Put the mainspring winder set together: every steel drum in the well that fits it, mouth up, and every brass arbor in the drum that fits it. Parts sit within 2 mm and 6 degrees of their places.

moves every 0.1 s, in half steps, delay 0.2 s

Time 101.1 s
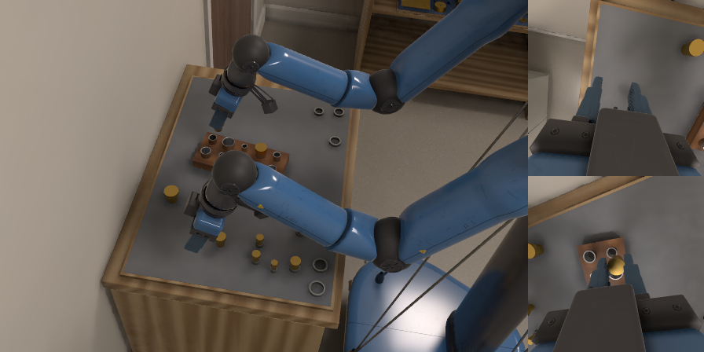C552 R481745478468594511531500595025e575717481 L476744403466594505516500599041e567723388

R484522472
R493514490
R499504498
R503500501501500502500
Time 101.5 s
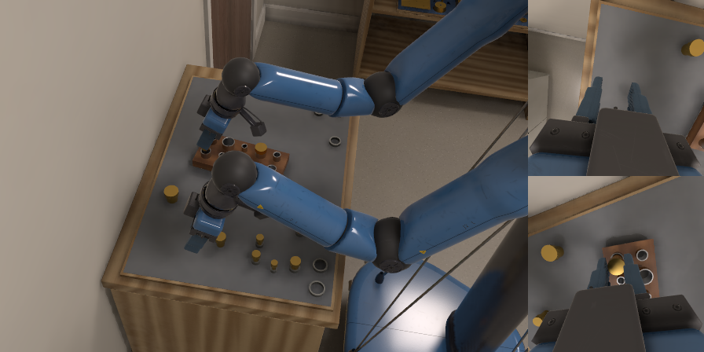C552 R477749471466593511531500595025e573715477 L476744403466594505516500599041e567723388

hold
hold
hold
hold
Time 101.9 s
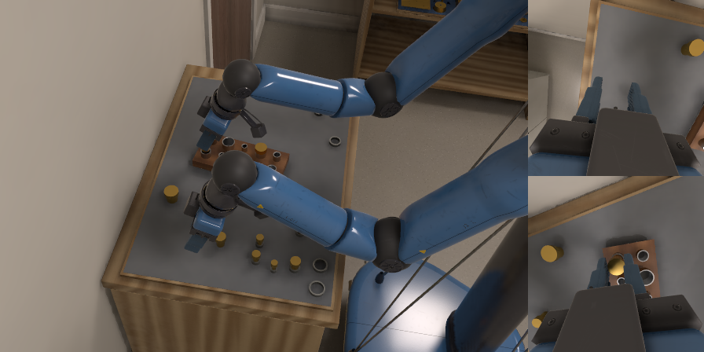C552 R477749471465593512531500595025e573716477 L476744403466594505516500599041e567723388

R500504500498500496500
R499510503
R501508502499500498500
R502504499497500499500
R502502499497500495500
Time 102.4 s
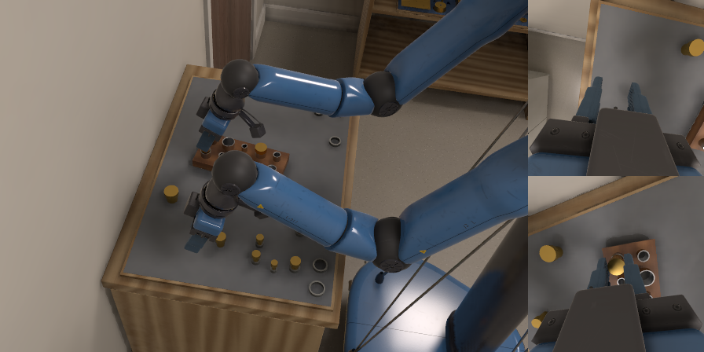C552 R477751471467594511531500595025e573715478 L476744403466594505516500599041e567724388

R498502501497500490500
R498506501497500490500
R498512501497500490500
R498516501495500489500
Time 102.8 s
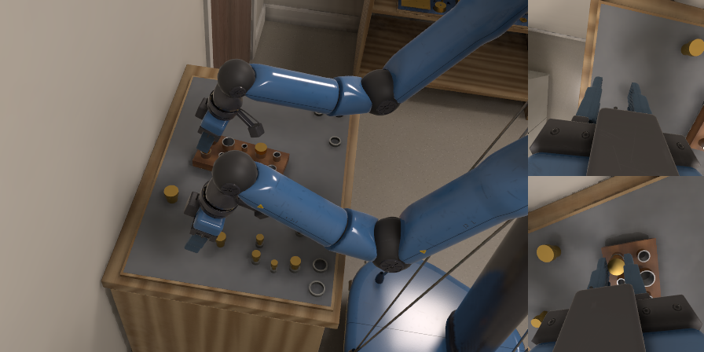C552 R477752471470595509531500595025e571714478 L476744403466594505516500599041e567723388

R500520500495500489500
R500512500
hold
hold
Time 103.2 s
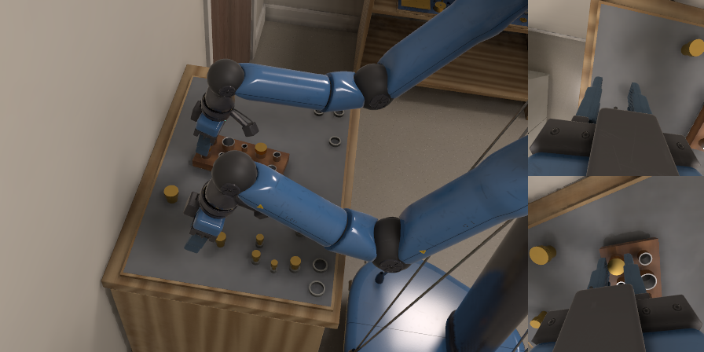C552 R476756471478597506531501595025e567711479 L476744403466594505516500599041e567724388

R500500500500500500514
R500500500500500500506
hold
hold
